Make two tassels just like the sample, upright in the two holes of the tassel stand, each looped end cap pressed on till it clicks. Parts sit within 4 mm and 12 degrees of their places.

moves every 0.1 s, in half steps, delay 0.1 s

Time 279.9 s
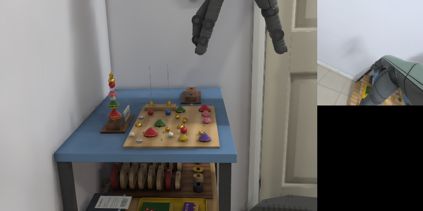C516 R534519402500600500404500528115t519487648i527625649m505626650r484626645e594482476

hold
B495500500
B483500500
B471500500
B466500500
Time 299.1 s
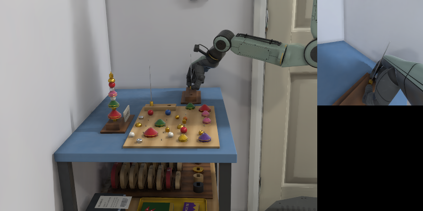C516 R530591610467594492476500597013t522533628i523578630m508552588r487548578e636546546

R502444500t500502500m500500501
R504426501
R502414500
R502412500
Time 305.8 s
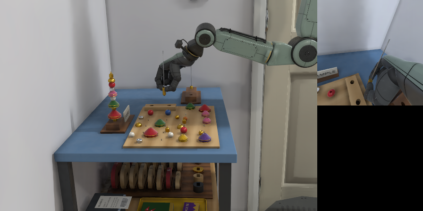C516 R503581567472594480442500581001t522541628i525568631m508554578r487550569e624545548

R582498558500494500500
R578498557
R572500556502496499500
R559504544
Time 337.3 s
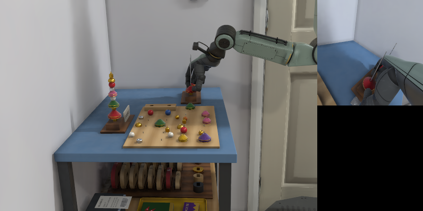C516 R528586585470595493476500597030t521523629i522590631m508553589r487548579e640546546

R500426498
R500418500
R500416502
R498412500
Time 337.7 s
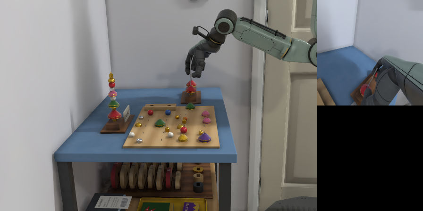C516 R528570585469595493476499597030t522523629i522590631m508552590r487549580e636546547

R499414496499498498500t500501500i500498500
R498436485501490496500t501505500i501495500
R493464471505478497500t501508500i501492500
R488494460507470496500t500510500i501490500
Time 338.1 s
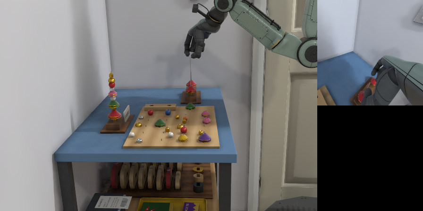C516 R527553584470595493475499597029t522523629i522589631m508552590r487549580e628545548

R485516453507466496500t500508500i500494500
R486528451507466498500t500504500
R488530451507466498500t500497499i500498499m500500499r500500499
R487530453507466498500t500495500m499500500r500499500
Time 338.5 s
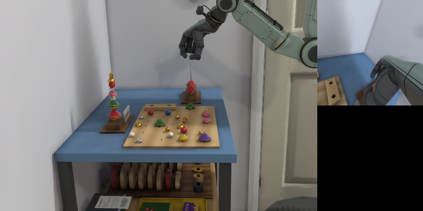C516 R525553575475596492453495588013t522534629i523579631m508552590r487549580e630546547

R485530453507466498500t500499500i500498500r500499500
R486530451507466496500t500503500m500500501r500500501
R486528451507466496500t500505500
R486530449507464498500t500502499i500497499m500500499r500501499
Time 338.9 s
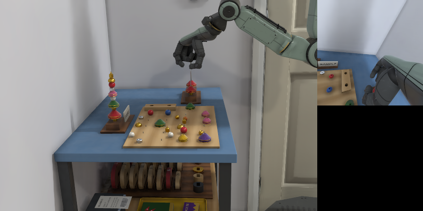C516 R522560564480598492432492573015t522532629i523578631m507552589r487548580e634546547

R486532449507464498500t500501500i500499500m500501500r500500499
R486532449505466497500i500499500
R486530451505466497500t500501500i500501500m500500501r500500501
R484530450507466498500
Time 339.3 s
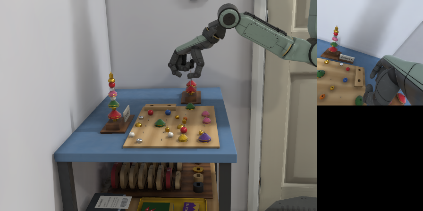C516 R519567552485599493413491549011t522535629i523576631m508553589r487548579e635546547

R484530450507466498500
R486532451507466498500
R485534453507466498500
R487532453505466495500
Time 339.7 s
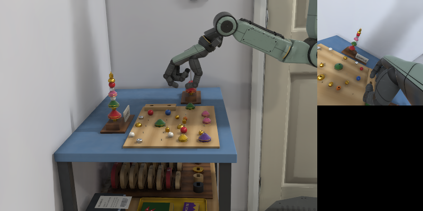C516 R516573542489599496404491527010t522536628i524577630m508552590r487549580e633546547

R487532453505466495500
R490540458505472497500
R492546467504478499500
R494542482502488500500
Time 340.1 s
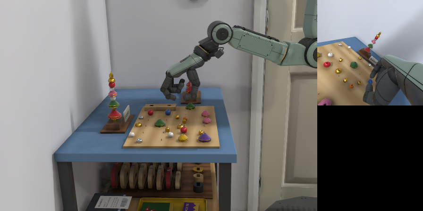C516 R513581532493600499400493502010t522536628i524577630m508552590r487549580e630546546

R498536493500496500500
R500522498
hold
hold
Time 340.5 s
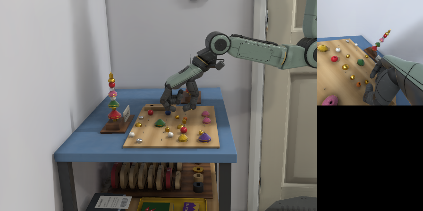C516 R512590528494600500400494494010t522536628i524577630m508552590r487549580e630546546

R496506499
R490512498
R488514497
R490514498
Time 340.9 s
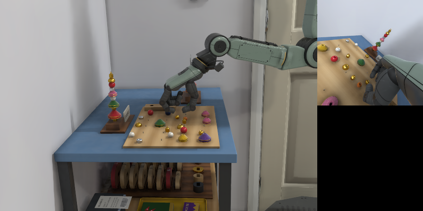C516 R511591528494600500400494494010t522536628i524577630m508552590r487549580e629546546

R496512499
R498510500
R500510500
R498510500
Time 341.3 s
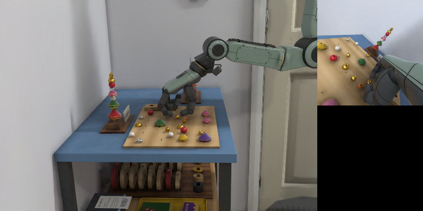C516 R510594528494600500400494494010t522536628i524577630m508552590r487549580e628546546

hold
R500502500
Rt500501500i500498500
Rt500504500i500495500
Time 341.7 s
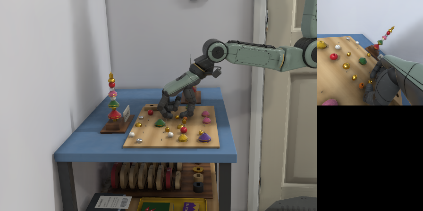C516 R509595528494600500400494494010t522536628i524577630m508552590r487549580e628546546

hold
Ri501495500
Rt500502500i501495500
Ri501495500
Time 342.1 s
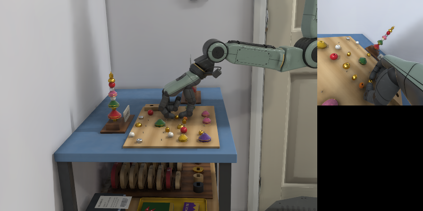C516 R510596528494600500400494494003t522540628i524572631m508552590r487549580e628546546

Rt500502500i500495500
Rt500500499i500499499m500500499r500500499
Rt500502498i500498498m500500497r500500496
Rm500500496
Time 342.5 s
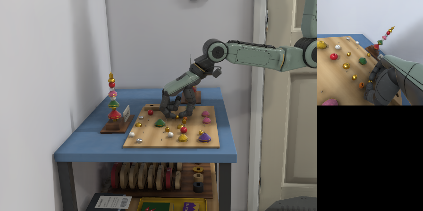C516 R510595528494600500400494494002t522540628i524569631m508552589r487549580e628546546

Rt501504499i501496499m500500496r500500496
Rm500500496r500500497
R500498500m500500496r500500497
R500494500i500496498m500500496r500500497
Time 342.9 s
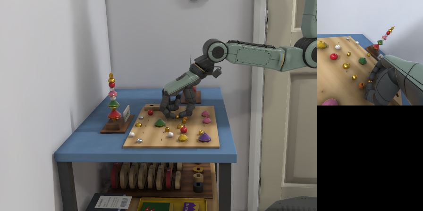C516 R510595528494600500400494494001t522540628i525568631m508552584r487549574e628546546

R500486500t500504499m500500496r500501497
R500472500m500500496r500501497
R500462500r500501497
R500462500t500502499i500498499m500501499r500501499
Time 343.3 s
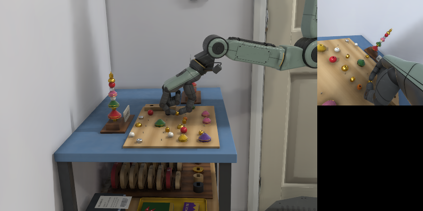C516 R510591528494600500400494494001t522540629i524568631m508553579r487550571e628546546

R500468500m500501502r500500501
R498480500m500500503r500500502
Rr500500502
hold
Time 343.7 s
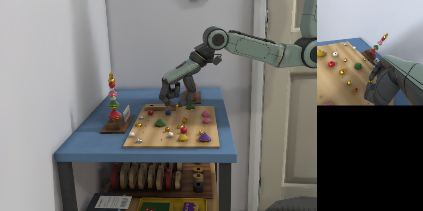C516 R510585528494600500400494494001t522540629i524568631m508553580r487550571e627545546

hold
R503490511500502500500
R508480527500504500500
R513464545500510500500
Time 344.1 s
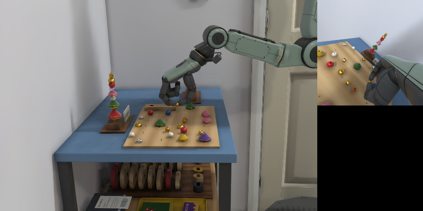C516 R510584529494600500400494495001t522540629i524568631m508553581r487550572e627545546

R516450560500514500500
R517440570500516500500
R520438575500516500500
R519438577500516498500t501504499i501496499
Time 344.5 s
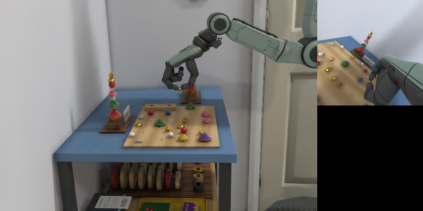C516 R513572543493600500400493505001t522540629i524568631m508553581r487550572e629546547

R517438579500518498500i501496498
R517438579500518498500m500500499r500500499
R520442582502518499500t501505498i501495497m500501498r500500498
R524448585502520499500t500505498m500501497r500501497
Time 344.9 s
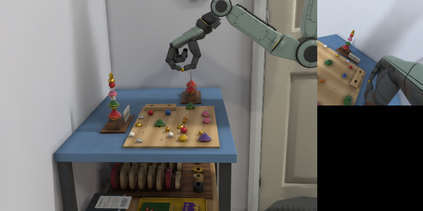C516 R518559560493600500402493518001t522541629i525568631m508553580r487550572e627545548

R525456587500520498500
R524466593500520498500m500500498
R523476597502522499500
R522488599502522499500
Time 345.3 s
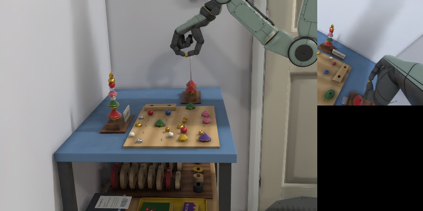C516 R523550580493600501406493533001t522541629i525568631m508554577r487551569e623545551

R525496597502522499500
R524502591502522499500
R522504582500520500500
R516502566500514500500
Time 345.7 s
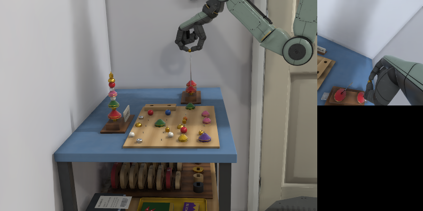C516 R528549601494600503412494547001t522541629i525568631m508554577r487551569e621544554

R512500549
R510498535502502499500
R507498529502502499500
R504500517t501504498
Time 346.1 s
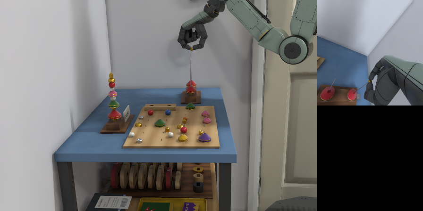C516 R531549611494600503414494551001t522541629i525568631m508554577r487551569e619544558

Rt501503499i500497499m500500501r500500501
Rm500500503r500499502
Rm500499504r500499503
hold
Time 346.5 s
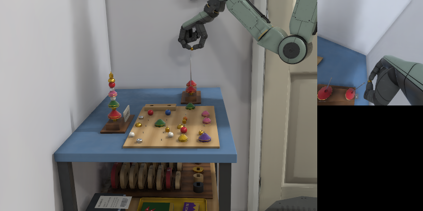C516 R531549612495600503415494552001t523541629i524568632m508553579r487551570e619544558

R497502495
R496504493
R496504493
R495504495
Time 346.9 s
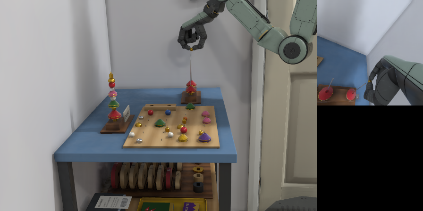C516 R531550611495600503415494552000t523541629i524568632m508552581r487550572e619544558

R495506497
R497506497
R499504498
R500504498
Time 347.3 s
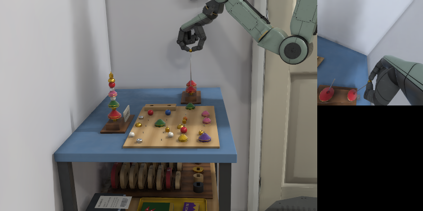C516 R530551611495600503415494552000t523541629i524568632m508552581r487550572e619544558

R500504500
R500504500
R500504500
R500504500
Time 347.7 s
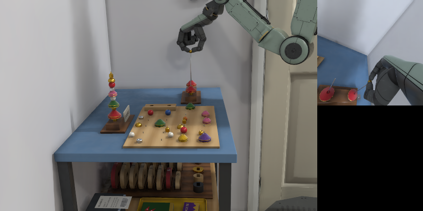C516 R530552610495600503415494552000t523541629i524568632m508552581r487550572e620544557

R500504500
R500504500
R500504500
R500504500
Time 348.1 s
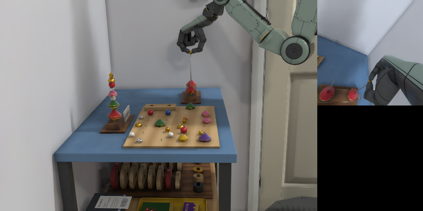C516 R530553610495600503415494552000t523541629i524568632m508552581r487550572e620544557

R500506500
R500506500
R500504500
hold
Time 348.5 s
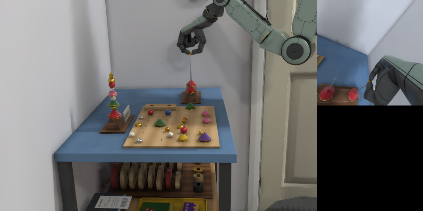C516 R530554610495600503415494552000t523541629i524568632m508552581r487550572e621544556

hold
R500512500498500501500
R500526500495500505500
R501532502487500509500
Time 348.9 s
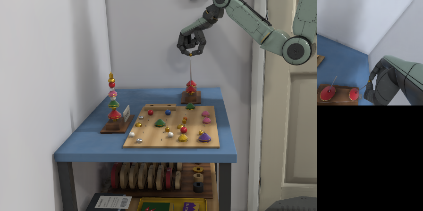C516 R530555610494600503415494552000t523541629i524568632m508552581r487550572e622544556

R503532503478498513500
R503534503473498518500
R501538502470498519500
R502546500476498514500
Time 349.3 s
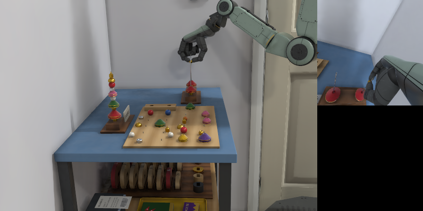C516 R530564610483597485415493552000t523541629i524568632m508552581r487550572e625545555

R502552500483500510500t500503499i501496498
R500558502490500506500t500504498i501495497
R498560501t500503499i501496498m500500499r500500499
R500548500t500501500i500499500m500500499r500500499
